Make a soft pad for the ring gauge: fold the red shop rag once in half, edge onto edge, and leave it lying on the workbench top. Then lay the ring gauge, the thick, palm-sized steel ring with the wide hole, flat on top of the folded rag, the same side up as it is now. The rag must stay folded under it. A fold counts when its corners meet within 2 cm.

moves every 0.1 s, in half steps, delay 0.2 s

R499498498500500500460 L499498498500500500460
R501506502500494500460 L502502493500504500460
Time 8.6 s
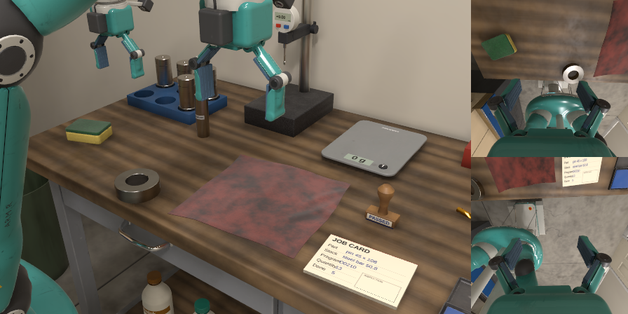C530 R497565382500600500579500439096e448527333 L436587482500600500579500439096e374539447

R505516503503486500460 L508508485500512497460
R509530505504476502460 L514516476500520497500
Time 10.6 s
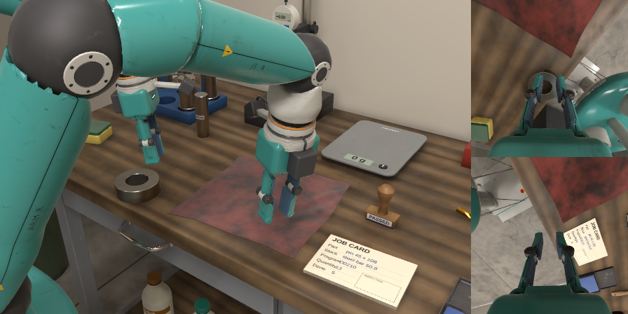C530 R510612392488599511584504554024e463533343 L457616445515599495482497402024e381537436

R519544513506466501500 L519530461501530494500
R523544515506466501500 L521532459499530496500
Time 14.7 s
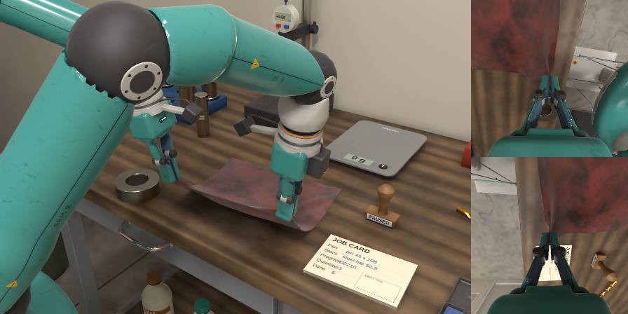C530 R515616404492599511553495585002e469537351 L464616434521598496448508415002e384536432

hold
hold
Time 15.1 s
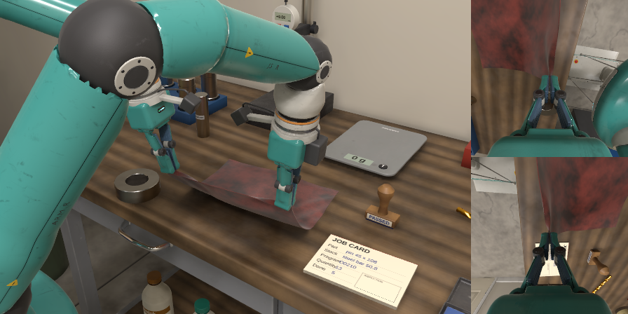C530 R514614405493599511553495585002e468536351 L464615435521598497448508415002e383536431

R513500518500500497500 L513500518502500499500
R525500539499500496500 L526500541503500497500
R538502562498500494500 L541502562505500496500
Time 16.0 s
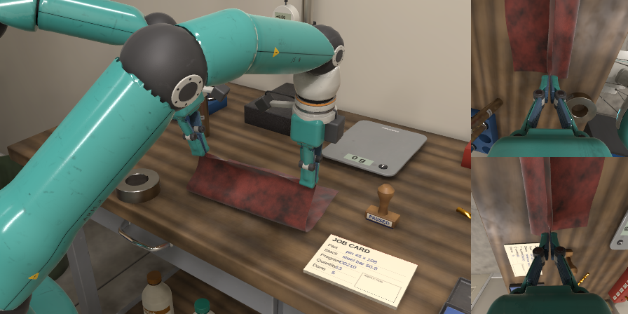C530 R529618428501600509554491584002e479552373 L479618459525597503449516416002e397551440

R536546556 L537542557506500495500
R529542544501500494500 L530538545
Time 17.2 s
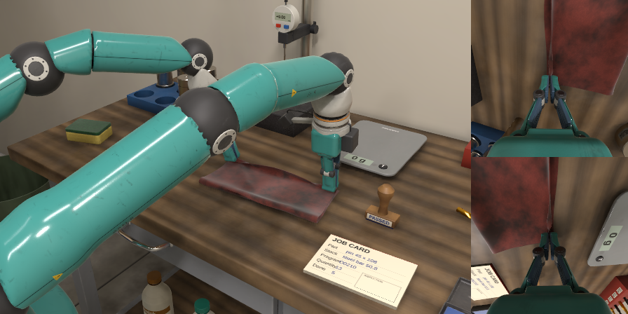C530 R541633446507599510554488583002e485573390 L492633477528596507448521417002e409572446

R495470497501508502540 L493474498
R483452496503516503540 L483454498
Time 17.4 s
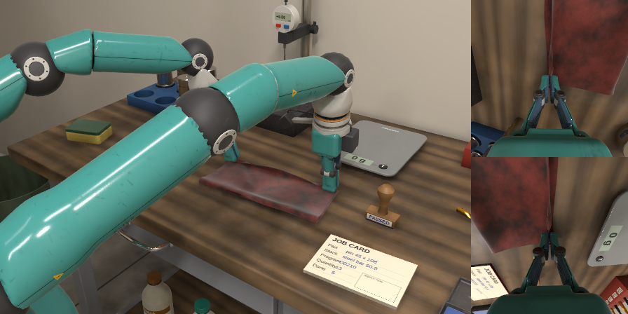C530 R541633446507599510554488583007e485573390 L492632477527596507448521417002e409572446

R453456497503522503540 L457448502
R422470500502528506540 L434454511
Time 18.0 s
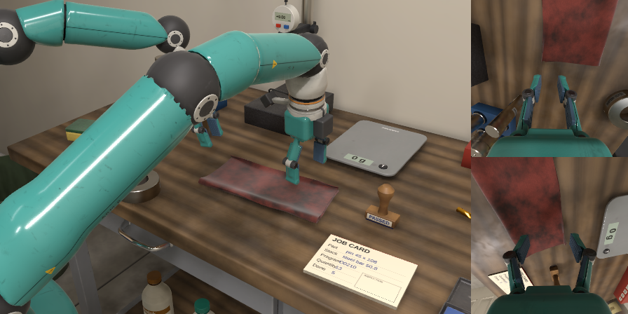C530 R526624446506599511572489569080e478557384 L478621480527596507448521417030e396556448

R392494504504530507500 L407472523
R392494504504530507500 L407472523
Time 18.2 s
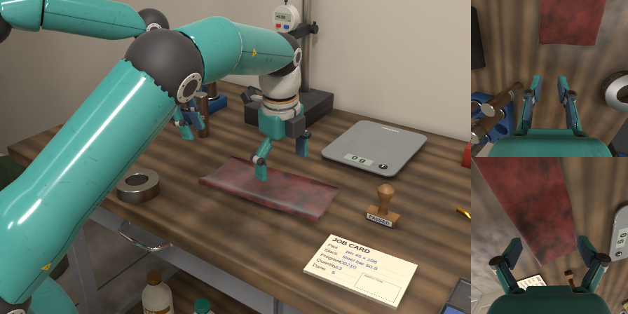C530 R514624447505599511579489561096e473550381 L468618482527596507448521417030e387549450

R395494505504530507500 L407472523
R395494505502528506500 L407472523
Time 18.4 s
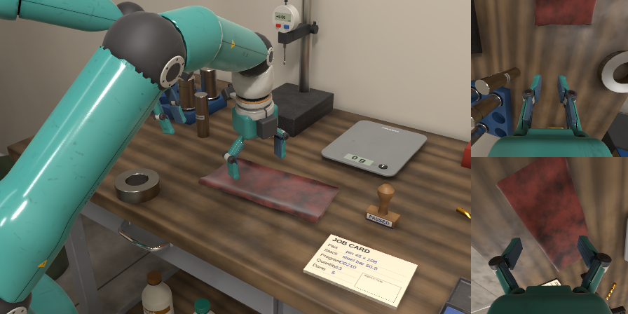C530 R499624447504599513587491548096e466542377 L455615485528596507448521417030e374541450

R392494504502528506500 L407472523
R393496506504530507500 L408472524
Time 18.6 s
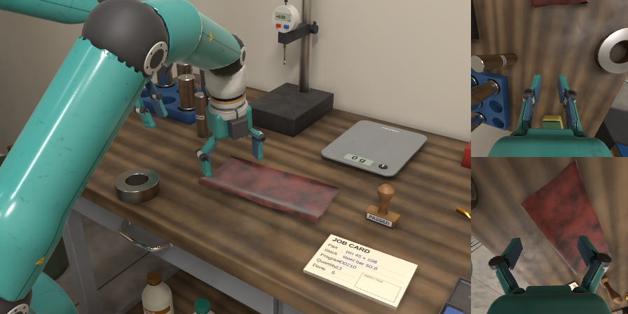C530 R487623448503599513592492538096e462539376 L445612488528596507448521417030e366538450

R397496505504530507500 L410472523
R400498505504532507500 L416474521
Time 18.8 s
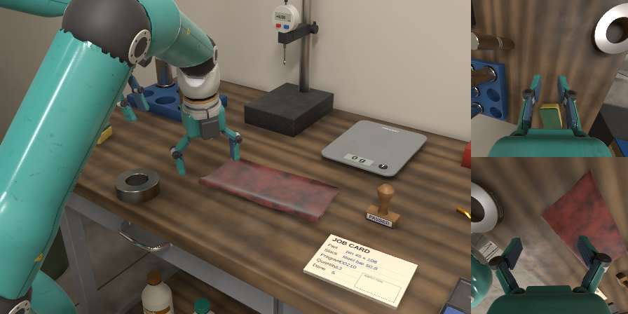C530 R478623448503599514595493530096e460537376 L437610490528596507448521417030e361536450

R406504503504530507500 L433480517
R414510504504526507500 L455486512
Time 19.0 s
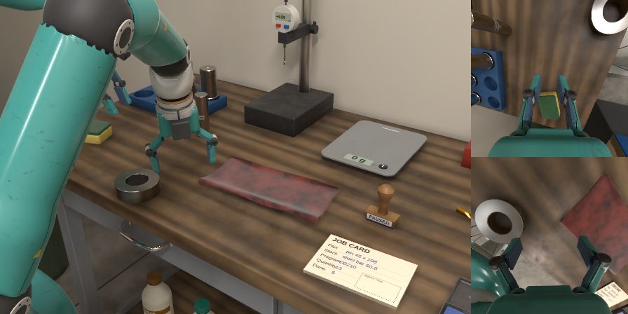C530 R467623449502599515598495519096e456535376 L427607493528596507448521417030e354534448

R433510504502520506500 L478490505
R453508503502514506500
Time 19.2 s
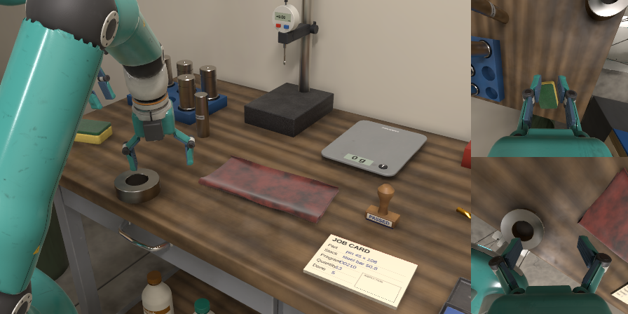C530 R454624449502599516600497504096e450533376 L418605495528596507448521417030e347532447

R474504501501508504500
R492500499
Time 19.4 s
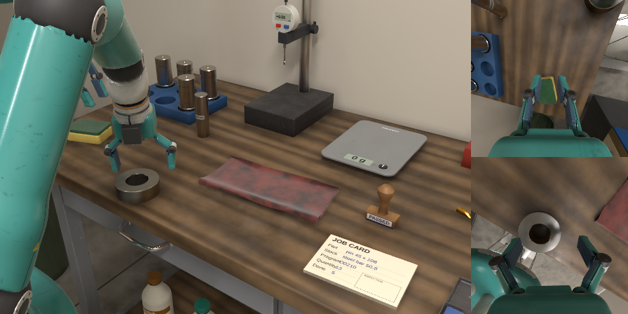C530 R447625450501599517600499497096e448533377 L416604495527596507448521417030e346532446

hold
hold
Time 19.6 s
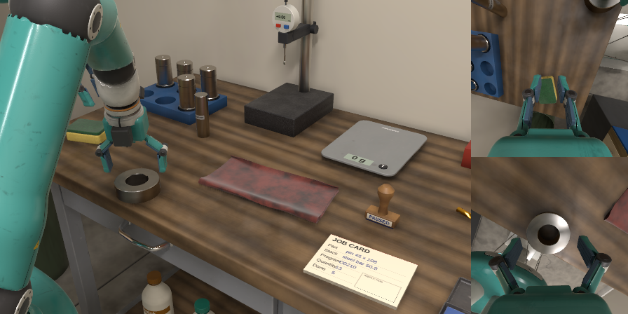C530 R445626450501598517600500495096e448533377 L417604495527596507448521417030e347532447

hold
R500514500
R498530501502502499500
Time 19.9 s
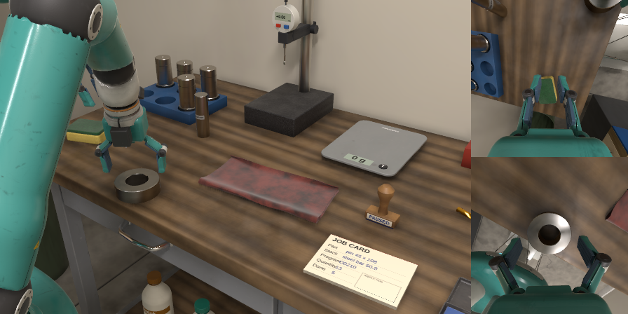C530 R445626450500599517600500495096e448533377 L417604495527596507448521417030e347532447

R498536501
R498532501
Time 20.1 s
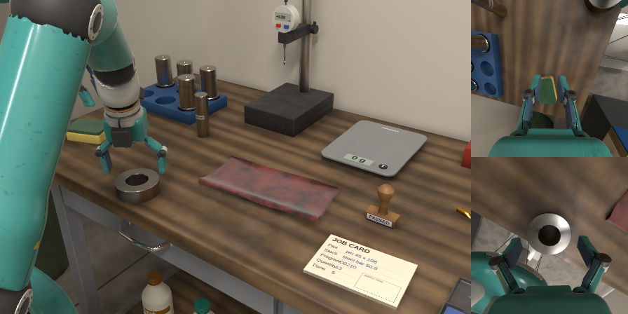C530 R445628450500598517600500495096e448534379 L417604495527596507448521417030e347532447

R500528500 L499498498
R500524500
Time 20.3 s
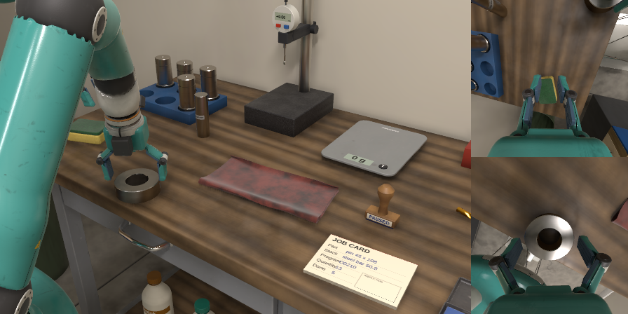C530 R445631450501598518600500494096e448534380 L417604495527596507448521417030e347532447

R498512501
hold
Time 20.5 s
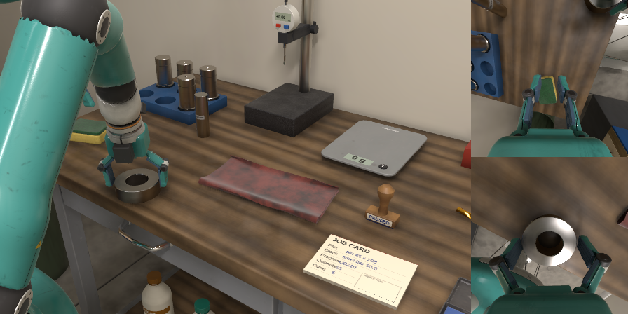C530 R445635451501598518600500494096e449535382 L417604495527596507448521417030e347532447

R499498498
hold
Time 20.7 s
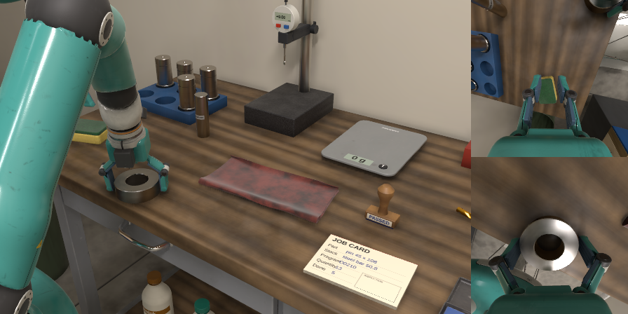C530 R445637451501598518600500494096e449536383 L417604495527596507448521417030e347532447

hold
hold
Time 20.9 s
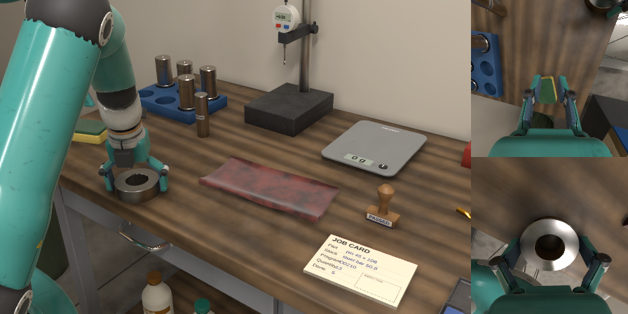C530 R445637451501598518600500494096e449536383 L417604495527596507448521417030e347532447

R500496500500500500460
R500496500500500500460
R500498500500500500460
R499498498500500500460
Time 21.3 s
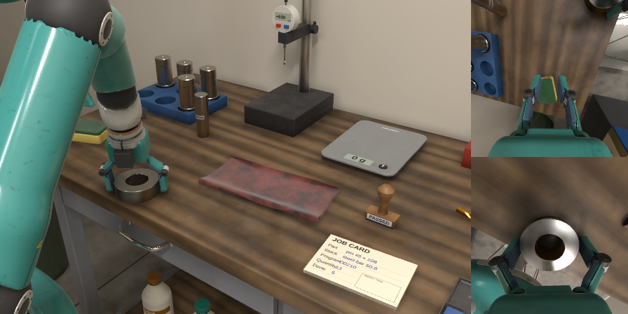C530 R445637451501598518600500494096e449536383 L417604495527596507448521417030e347532447

R499498498500498500490
R499498498500498500490
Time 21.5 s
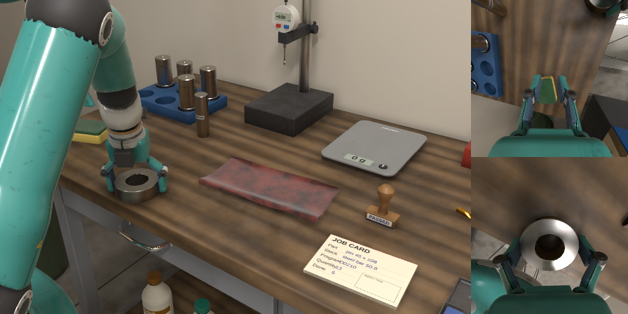C530 R445637451501598518600500494089e449536383 L417604495527596507448521417030e347532447

R504486499500500500490
R510464499
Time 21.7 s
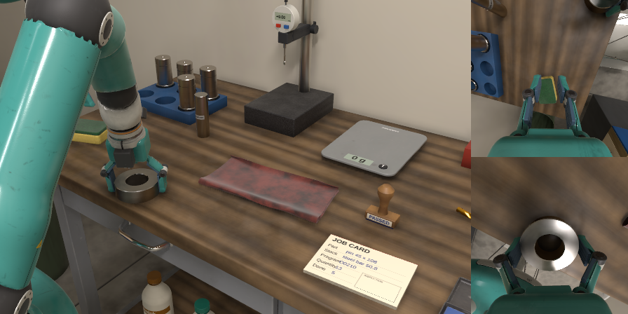C530 R445637451501598518600500495089e449536383 L417604495527596507448521417030e347532447

R527446501
R548438499
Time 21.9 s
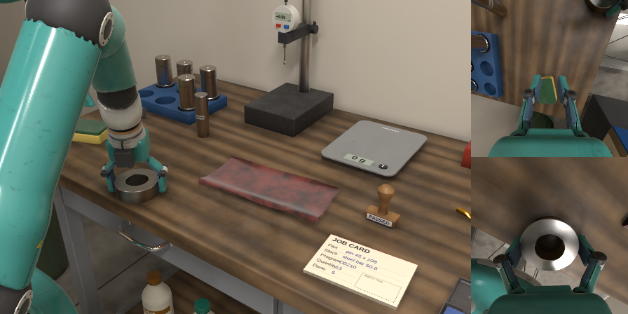C530 R445636451501599517600500495089e449535382 L417604496527596507448521417030e347532447

R570454499
R587474501
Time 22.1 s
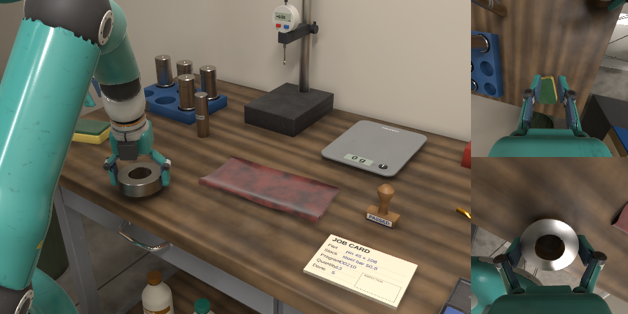C530 R449630451501598517600500495089e451534379 L417604495527596507448521417030e347532447

R597488500
R601490499
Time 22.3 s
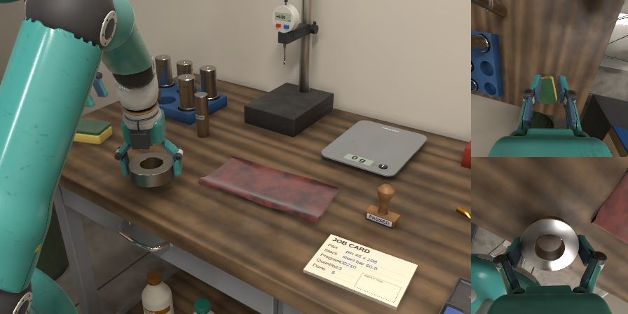C530 R458627451500598518600500495089e454535377 L417604495527596507448521417030e347532447

R598490499
R598490499
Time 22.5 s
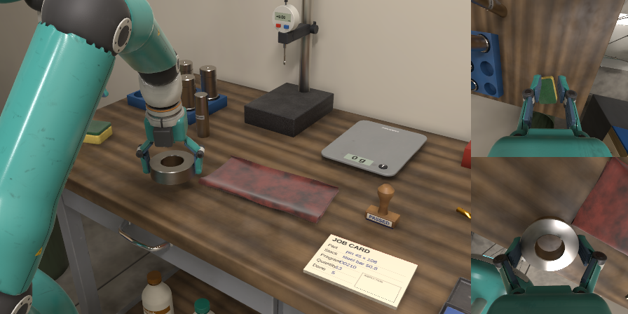C530 R466627451500598517600501495089e457536377 L417604496527596507448521417030e347532447

R598490499
R597492500
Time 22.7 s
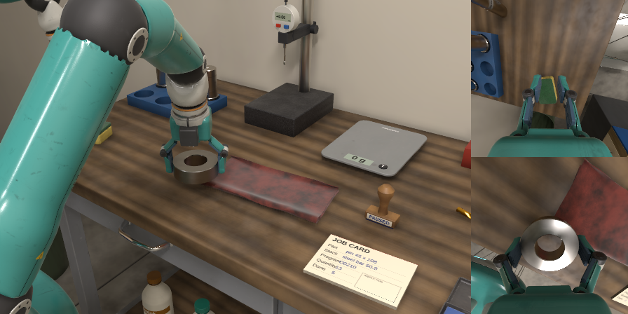C530 R477627451500598517600501495089e461539377 L417604495527596507448521417030e347532447

R591496500
R580504499
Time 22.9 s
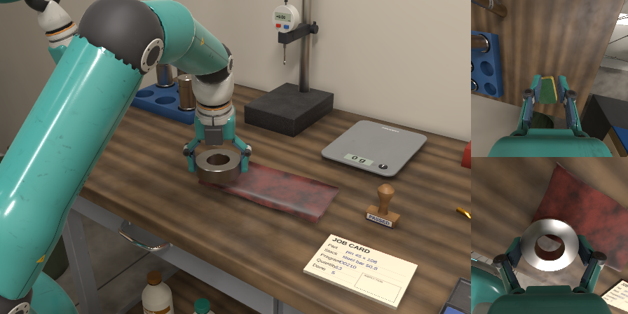C530 R491627451500598517600501495089e467544379 L417604495527596507448521417030e347532447

R561508498
R544508500
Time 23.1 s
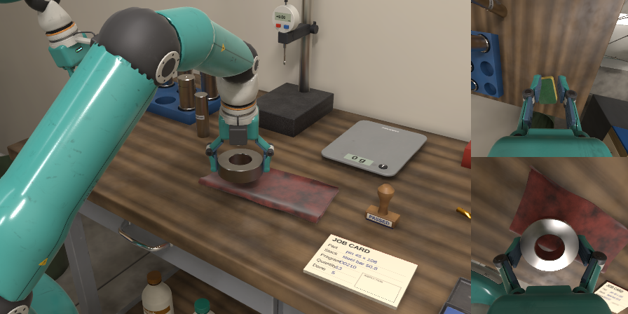C530 R499627451500598517600501495089e469546380 L417604495527596507448521417030e347532447

R526504499
R509496498
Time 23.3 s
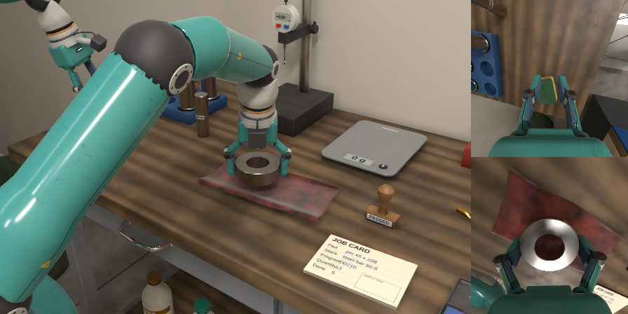C530 R508630451500598517600501495089e473551382 L417604495527596507448521417030e347532447

hold
hold
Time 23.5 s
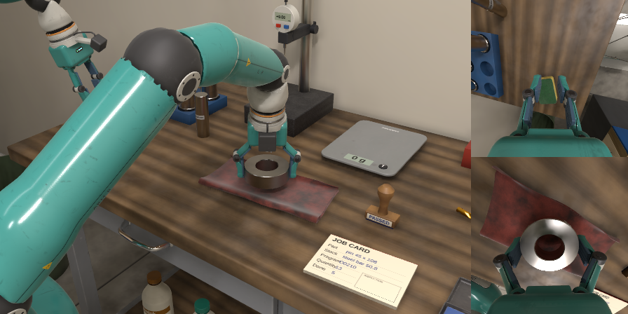C530 R510631451500598517600500495089e474552382 L417604496527596507448521417030e347532447

hold
hold
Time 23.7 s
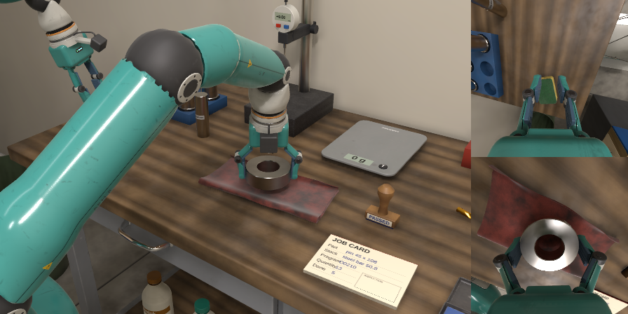C530 R510631451501598518600500495089e474552382 L417604495527596507448521417030e347532447

R499504498
R499518498
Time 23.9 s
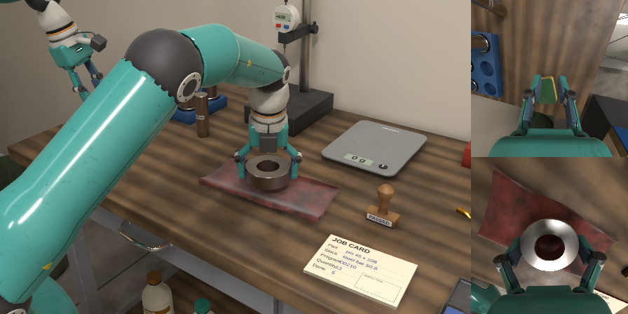C530 R510631451501598518600500495089e474552382 L417604496527596507448521417030e347532447

R497518497
R497508497
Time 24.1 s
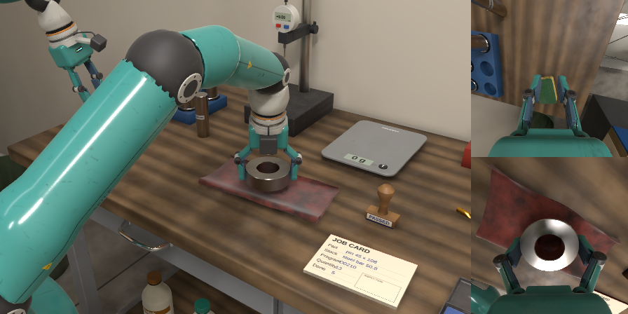C530 R510633451501598518600500495089e474552382 L417604495527596507448521417030e347532447

R497498497
hold
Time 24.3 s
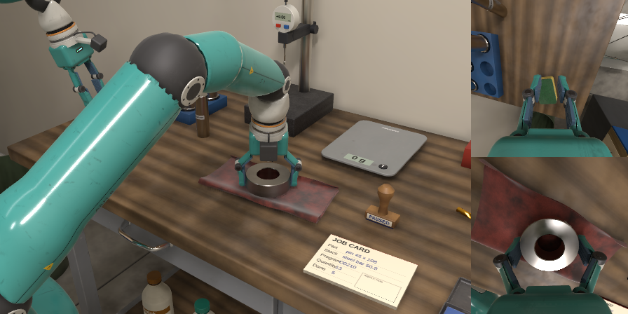C530 R510636452501598518600500495089e475553383 L417604496527596507448521417030e347532447

hold
R499498498500500500510
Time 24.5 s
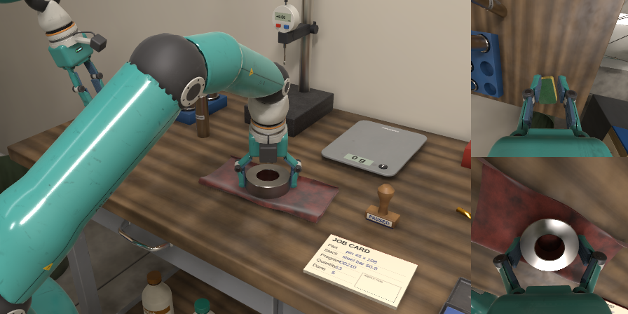C530 R510636451501598518600500495089e475553383 L417604495527596507448521417030e347532447

hold
hold
hold
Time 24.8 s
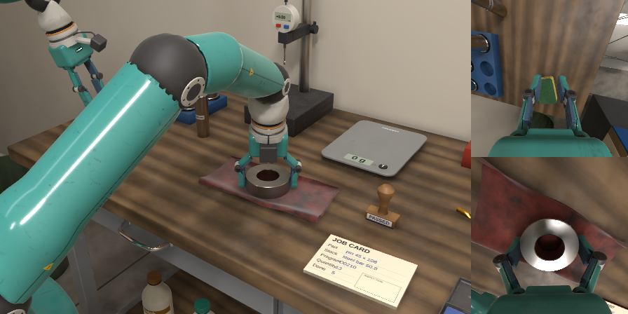C530 R510636451501598518600500495090e475553383 L417604495527596507448521417030e347532447

R499496498
R498480494
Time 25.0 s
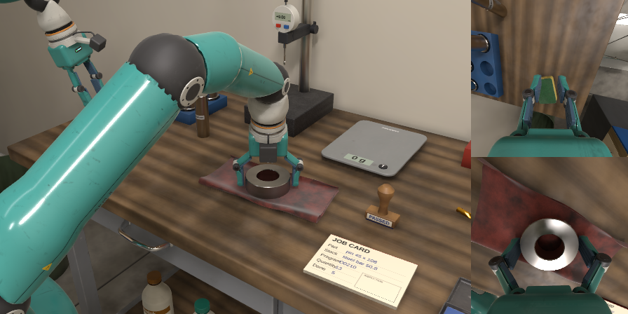C530 R510636451501598518600500495096e475553383 L417604495527596507448521417030e347532447

R497460487
R496448480
